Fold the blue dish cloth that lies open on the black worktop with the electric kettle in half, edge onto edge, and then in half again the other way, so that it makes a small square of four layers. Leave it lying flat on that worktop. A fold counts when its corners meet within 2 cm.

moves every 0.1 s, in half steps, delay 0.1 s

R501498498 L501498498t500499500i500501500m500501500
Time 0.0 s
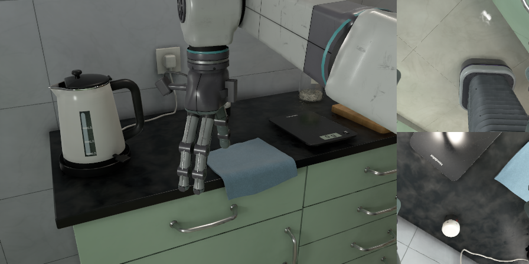C523 R566539499500600500462500408126t500425646i512574647m488574647e658500511 L504566375500600500538500592126t500575645i512426647m488426647e551520291

R499502494500494500500t500506500i500494500m500494500 L503498502500502500500t500494500i500506500m500506500
R493510490500482500500t500512500i500489500m500489500e479518504 L506500509500506500500t500488500i500512500m500512500
R483520482500468500500t500511500i500489500m500489500e469522504 L507502518500510500500t500488500i500511500m500511500
R474530478500458500500t500509499i500490499m500490499 L509506524500514500500t500490500i500511500m500511500
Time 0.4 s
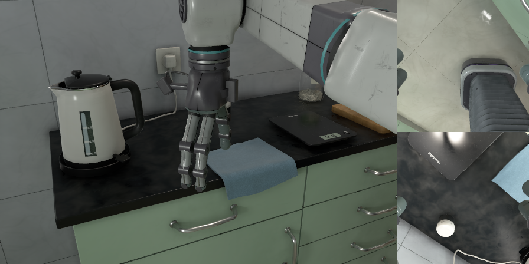C523 R564542498500600500474500404111t500435646i512564647m488564647e655502511 L505566377500600500542500591110t500564646i512437647m488437647e550520292

R469534471500448500500t500507500i500489500m500489500 L510506530500516500500t500493500i500511500m500511500
R466542466500440500500t500506500i500489500m500489500 L512508534500518500500t500495500i500511500m500511500
R462544464500436500500t500506500i500488500m500488500 L512508537502520501500t500495500i500511500m500511500
R461544465500436500500t500506500i500489500m500489500 L512508537502520501500t500494500i500511500m500511500
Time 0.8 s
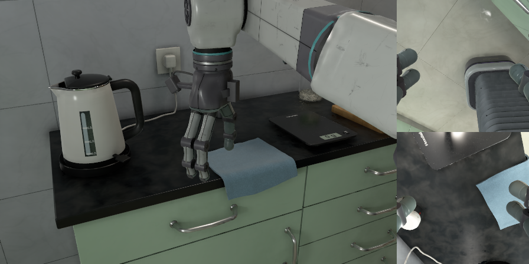C523 R556551491501600500515500401090t500443646i512551647m488551647e648505510 L507568385500600500553500585090t500557646i512449647m488449647e548521297

R464542465500436500500t500507500i500489500m500489500 L513508535500520500500t500493500i500511500m500511500
R464542465500436500500t500508500i500495500m500495500 L512506537500520500500t500492500i500504500m500504500
R462542464500436500500t500509500i500495500m500495500e449516481 L512506537500520500500t500491500i500505500m500505500
R461544465500436500500t500509500i500496500m500496500e452518481 L512508537500520500500t500491500i500504500m500504500
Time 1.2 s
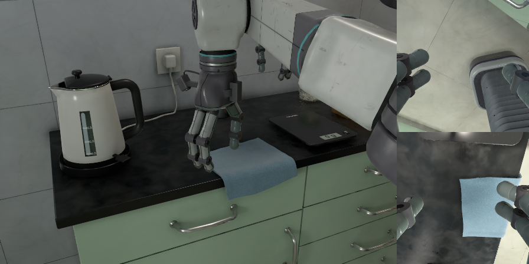C523 R547561484502600500559499419072t500452646i512542647m488542647e638509508 L509570393500600500565500576073t500548646i512458647m488458647e546521303

R463544466499436502500t500504500i500499500m500499500e450520480 L513510535500522500500t500491500
R464544465499434502500t500505499i500493499m500493499 L512508537502522501500t500495499i500507499m500507499e493504535
R464544465500436500500t500502500i500498500m500498500 L512506537502520501500t500499500i500501500m500501500e495500536
R464544465500436500500t500504500i500497500m500497500 L512506537500520500500t500496499i500503499m500503499e495502539
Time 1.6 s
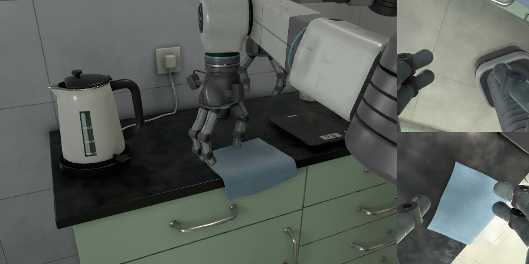C523 R539571477502600501589499455061t500459645i512536646m488536646e629512504 L511573401500600500576500565059t500540646i512464646m488464646e545521310

R464546468500436500500i500502500m500502500 L513508535500520500500t500499500i500498500m500498500
R466548469500436500500i500501500m500501500 L512510537500520500500
R466550469500436500500 L512508537500520500500
R469550469499434502500 L514508538500520500500
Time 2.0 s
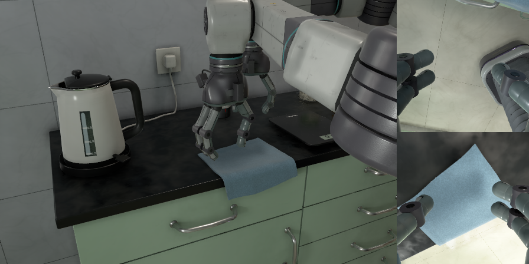C523 R531581471502600501600498501059t500461646i512538647m488538647e620518499 L513575409500600499585500553059t500539645i512463646m488463646e544522317

R471548473499438502500 L512506534502518501500
R475544476498444499500 L511506531502518501500
R482536481500454500500 L511504526500516500500
R487530485500464500500 L508504519500512500500
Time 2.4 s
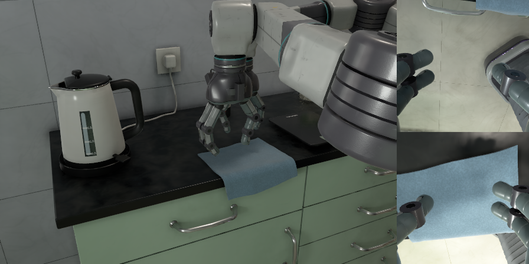C523 R525592466502600501591497541059t500461646i512538647m488538647e614524495 L515577416500600500591500541059t500539646i512462646m488462646e544524323

R493516492499478502500 L506500512
R501504496
R504498498
hold
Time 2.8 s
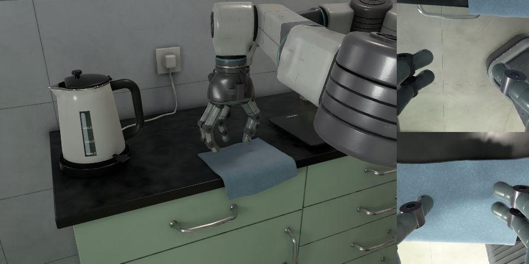C523 R524594465502600501587498549059t500461646i512538647m488538647e613526494 L516577417500600500592500539059t500539646i512462646m488462646e544524325

hold
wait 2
R504494498 L502496497
hold
hold
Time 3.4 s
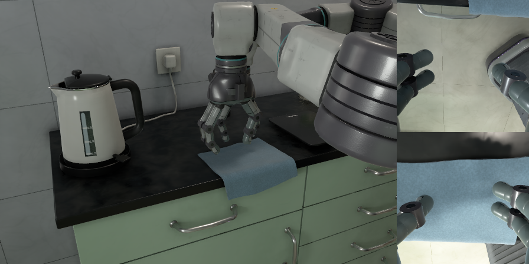C523 R524594464502600501587498549059t500461646i512538647m488538647e613526494 L516577417500600500592500539059t500539646i512462646m488462646e544524324

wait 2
R500502500
R499506502
R499508502
R499508502
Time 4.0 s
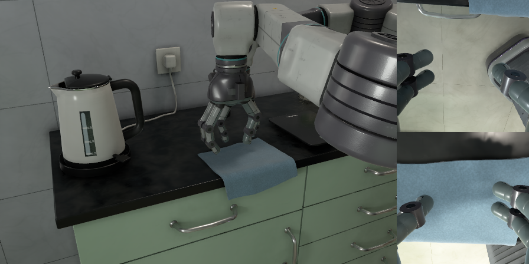C523 R524595465502600501587498549059t500461646i512538647m488538647e613527494 L516577417500600500592500539059t500539646i512462646m488462646e544524324

R500508500
R500508500
R499508502503502500500
R499508502
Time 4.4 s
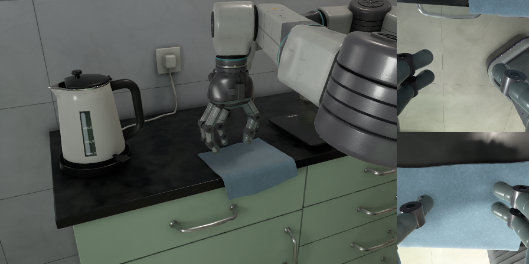C523 R523597465502600501587498549059t500461646i512538647m488538647e612528493 L516577417500600500592500539059t500539646i512462646m488462646e544524324

R499508502
R499508502
R499508502
R499506502
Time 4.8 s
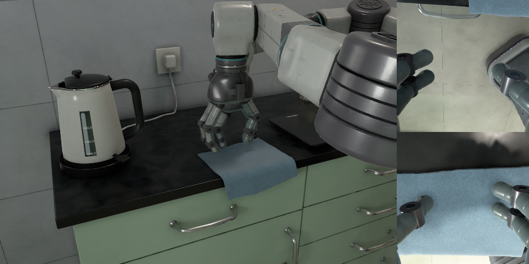C523 R523600466502600502587497548059t500461646i512538647m488538647e611529493 L516577417500600500592500539059t500539646i512462646m488462646e544524324

R499506502
R500508500
R501508498
R503508500
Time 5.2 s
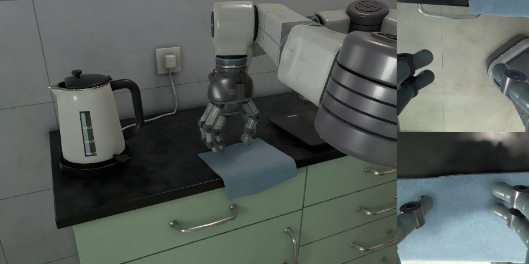C523 R522602466502600502587497548059t500461646i512538647m488538647e611530493 L516577417500600500592500539059t500539646i512462646m488462646e544524324

R503508500
R503510500
R504510498
R503496500
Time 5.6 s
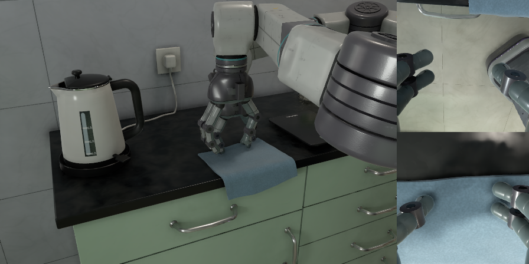C523 R522603466502600502587498548059t500461646i512538647m488538647e611531493 L516577417500600500592500539059t500539646i512462646m488462646e544524324

Rt500499500
hold
hold
hold
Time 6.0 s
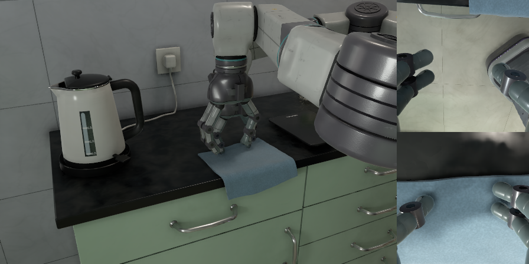C523 R522603466502600502587498548059t500461645i512538646m488538647e611531493 L515578417500600500592500539059t500539646i512462646m488462646e544524324

hold
R504498511500502500500 Lt500498500i500502500m500502500
R505500524500506500500 Lt500495500i500505500m500505500
R506500542500508500500
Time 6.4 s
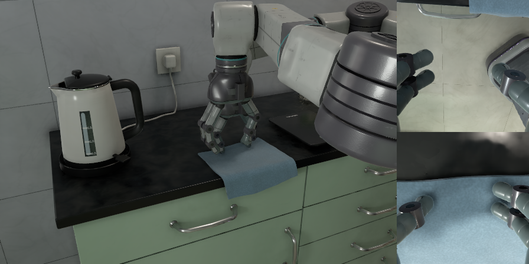C523 R522603469502600502588498547060t500461645i512538646m488538647e612531494 L516577417500600500592500539056t500537646i512464646m488464646e544524324

R509500554500508500500 Lt500495500i500505500m500505500
R508500562500508500500 Lt500495500i500505500m500505500
R508500559500508500500 L502498501i500502500m500502500
R507500550500508500500m500501500 L504504508t500487497i500509498m500509498
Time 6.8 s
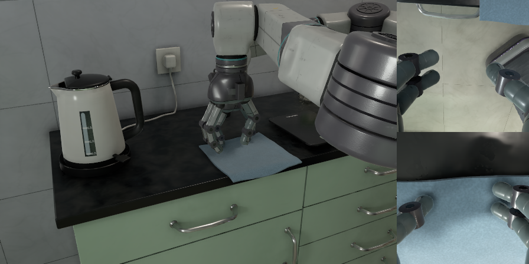C523 R523603480502600501591498542060t500460645i512538646m488538647e615532498 L516577417500600500592500539045t500531646i512469646m488469646e544524324

R506496535501506498500i500501500 L508510519t500497500i500502500m500502500
R504486521 L512516534t500490498i500509499m500509499
R501474506t500503500i500497500m500497500 L513518545t500505501i500498501m500498501
R491464496t500505500i500495500m500495500 L516524555
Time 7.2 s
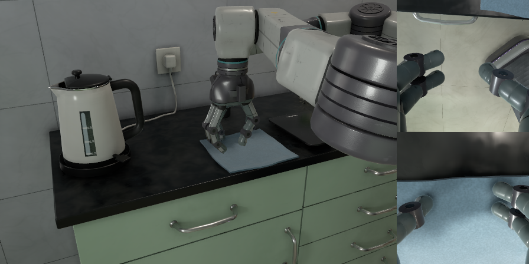C523 R524602485503600501592497539060t500461645i512538646m488538646e616531499 L517581424500600499592500539031t500523644i512475646m488475646e544526331

R477462487t500505500 L517526561500500503500
R465468483500502500500t500505500i500495500m500495500 L517530561e512514567
R456476482t500505500i500495500m500495500 L516534558
R453486479t500505499 L515538549
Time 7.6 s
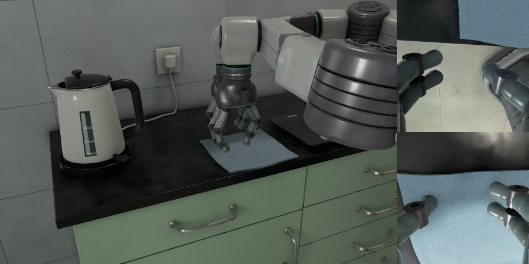C523 R517595483503600501592497538048t500467645i512532647m488532647e610530491 L520588437499600499592501539041t500530645i512472646m488472646e546528343

R453494479t500517495i500487497m500487497 L511538539500502503500
R462500481499500502500t500503500i500497500m500497500 L509532524
R475504486t500498501i500501500m500501500 L506522515
R490502493 L505510506
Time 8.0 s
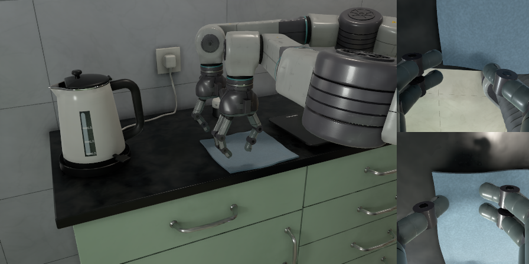C523 R508596480503600500592498538035t500474644i512526646m488526646e602534480 L522595443498600499592502538041t500530645i512471646m488471646e548532350

R498498496t500496501i500503501m500503501
L502498497
hold
hold
hold
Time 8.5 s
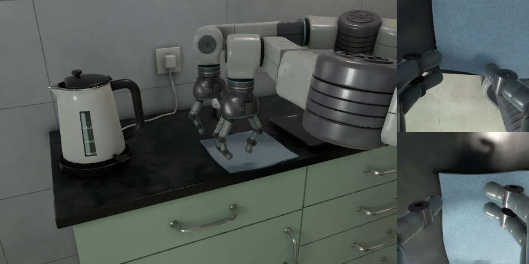C523 R507596479502600500592498538042t500470645i512529647m488529647e601535479 L522596444498600499592502538041t500530645i512471646m488471646e548533350

R507496498
R508496496
hold
hold
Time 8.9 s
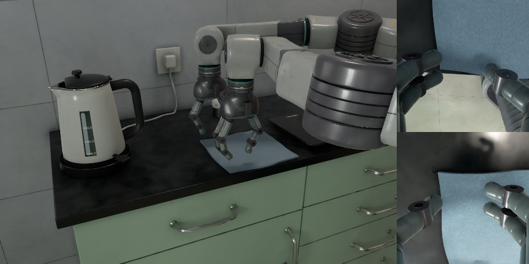C523 R508596479502600500592498538042t500470645i512529647m488529647e601534480 L522596444498600499592502538041t500530645i512471646m488471646e548533350

hold
R504502498t500505500i500495500m500494500 L500502497t500496500i500505500m500505500
R503512500502502501500 L497512500
R503522502t500505500i500494500m500494500 L496522502500502500500t500496500i500505500m500505500
R503524502501502498500t500502500i500498500m500499500 L498524503t500496500i500505500m500505500
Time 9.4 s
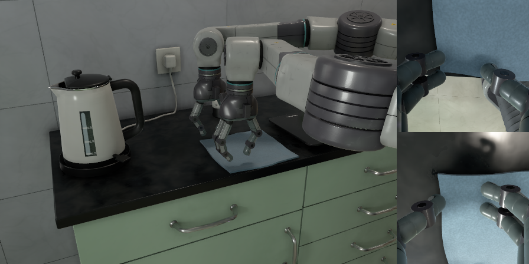C523 R507599480502600501593498538032t500475645i512525647m488524647e601536480 L522599444498600499593502538033t500526645i512476646m488476646e548534351

R503518502t500507498i500494498m500494498 L499518502500502500500t500498500i500502500m500502500
R504514498t500502500i500497500m500498500 L501514498t500488497i500509498m500509498
R504512498t500505499i500495499m500495499 L502510497t500499500i500501500m500501500
R504508498t500511497i500491498m500490498 L502506497t500491497i500507498m500507498
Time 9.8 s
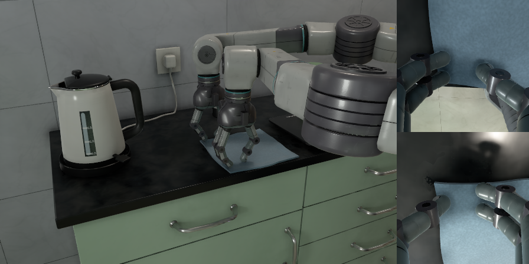C523 R507603480503600501593497537025t500479645i512521646m488521646e601537479 L521602445498600499593502537021t500519644i512481646m488481646e548536351

R504504498t500499501i500501501m500501501 L501504498t500504502i500497501m500497501
R506502499502502501500i500503501m500503501 L501504498
R506504499t500492502 L502504497
R506506499500500500500t500493502i500504501m500504501 L502506497t500504501i500497501m500497501
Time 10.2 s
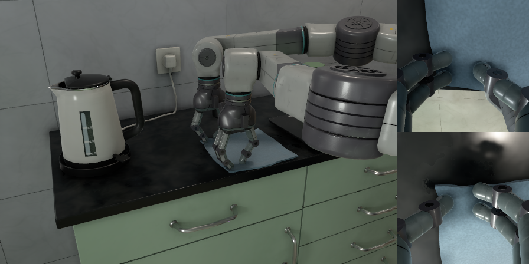C523 R507604480502600501593498536022t500480645i512519646m488519646e601538479 L521603445498600499593502537021t500519645i512481646m488481646e548537351

Rt500501500i500499500m500499500 Lt500499500i500501500m500501500
R507504498t500509498i500493498m500493498 L506506499t500492497i500506498m500506498
R510504500t500518493i500486495m500486495 L507506500t500483493i500514495m500513495
R512504501t500526488i500479492m500480492 L512504501t500475487i500520492m500520492
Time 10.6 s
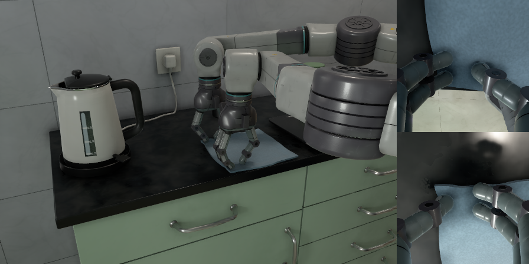C523 R508604480502600501593498537009t500488642i512514644m488513644e601538480 L522604445498600499593502537009t500512642i512486644m488486644e548538352

R512502501t500522488i500481492m500481492 L513502503t500479489i500518493m500518493
R512498501t500517491i500485494 L513498503t500484492i500514495m500514495
R512498501t500517491m500485494 L512500501m500514495
R512500501m500485494 L510502500t500484491m500515494
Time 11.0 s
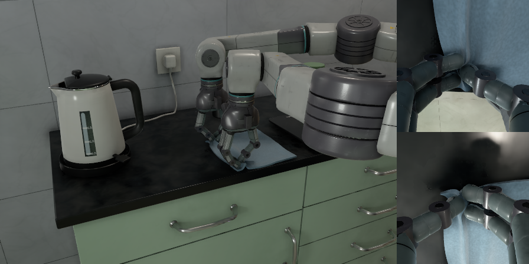C523 R509604481502600501593498537000t500494641i512507643m488509643e603538482 L524604446498600499593503537000t500505640i512493643m488491643e548538352

R509502502t500518490i500486494m500484493 L508504499t500483491i500514494m500516494
Ri500485494 L508504499
R506504499m500483493 Lt500482490m500516493
Rt500519489i500485493 Li500515493m500517492
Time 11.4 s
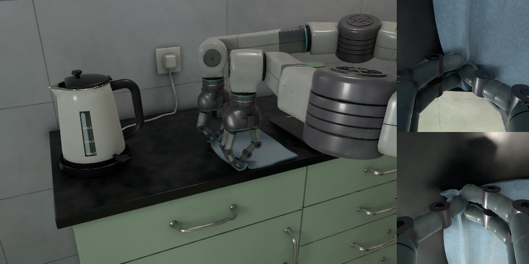C523 R510604481502600501593498537000t500493641i512507643m488508643e603537483 L524604446497600499593503537000t500505641i512493643m488491644e548538352

Lt500482489
Rt500520489
Ri500485493m500483492
R506496499 L506498499
R509484502 L507484500
R518468506t500520488i500484492m500482492 L516468505
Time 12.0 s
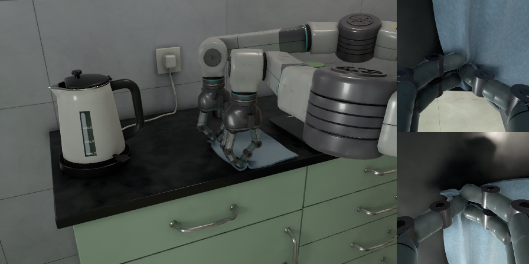C523 R510604481502600501593497537000t500494642i512507644m488508644e604537484 L525603446498600499593502537000t500505641i512493643m488492644e548537352

R530450513 L530450510501500498500i500515493
R545446520 L545448517m500517492
R559458525t500521488 L556460523t500481489
R564478529m500482491 L561478529
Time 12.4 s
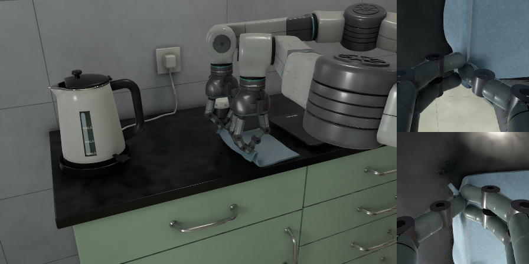C523 R519594485502600501593498537000t500494642i512506644m488508644e612530494 L533594450498600500593502537000t500505641i512494644m488492644e550533354

R563498530 L563496530i500515493m500517492e516496532
R559514528i500483492m500481491 L558512527i500516492
R555524524500500500500 L553524523m500518491
R547526518 L545528517501500498500t500480488
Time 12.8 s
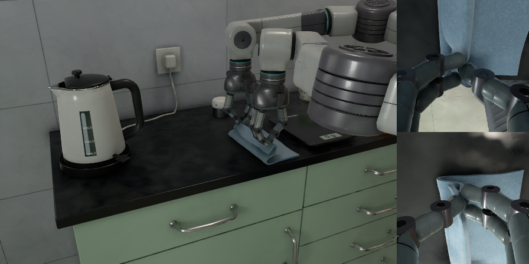C523 R531597492501600501593498537000t500494642i512506644m488508645e624529505 L545596456498600499593502537000t500505641i512494644m488492644e552533360

R537524514i500483491 L537524514
R527516511t500522487 L528514509
R518508506 L521508506
R513502503t500519489i500485492m500483492 L513502503t500483490i500514493m500516493
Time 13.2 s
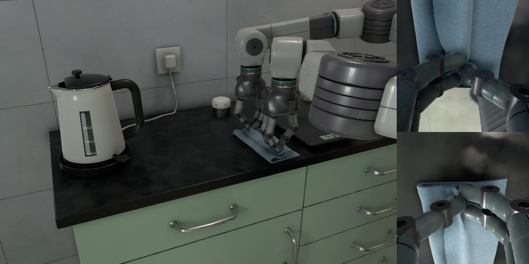C523 R537601494502600501593498537000t500494642i512506644m488508645e629530509 L551601459499600500593501537000t500505642i512494644m488492644e553536362

R512498501t500508496i500494497m500492497 L507498500t500494497i500505498m500507497
R509494502t500493502i500507501m500505501 L507494500t500509503i500493502m500495501
R510490503t500486503i500513502m500511502 L510490500t500515504i500488503m500489502
R513480503t500487503i500511502m500510501 L514480501t500515504m500490502
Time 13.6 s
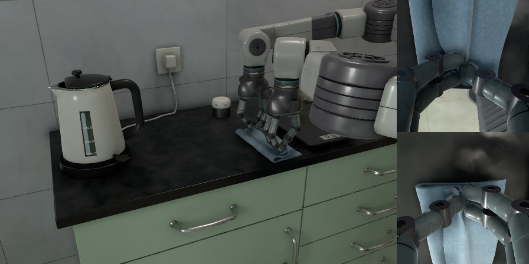C523 R539601495502600501593498537006t500488644i512511645m488512646e631530510 L553600460499600500593501537006t500511644i512489645m488488645e554535363

R516468502t500489502i500510502m500509501 L518468503t500511502i500490502m500491502
R514454501t500496500i500504500 L515456504t500504500i500495500m500496500
R510442500t500497500i500503500m500503500 L507444500t500502500i500497500m500497500e508474509
R504450495500504500500t500496500i500505500m500505500 L503448492504508501500t500503500i500496500m500496500
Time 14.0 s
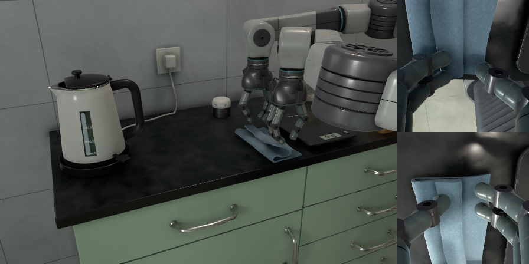C523 R541594496501600501593498537024t500479645i512520647m488520647e633528512 L555594461499600500593501537024t500521646i512480647m488480647e555533364

R502472491500512500500t500491500i500509500m500509500 L503468482514522505500t500506500i500494500m500494500
R502492484500522500500e492496494 L503486472523534513500
R503498480500530500500e492496494 L506494466529544517500
R504498475500540500500e492498494 L508496463530550523500
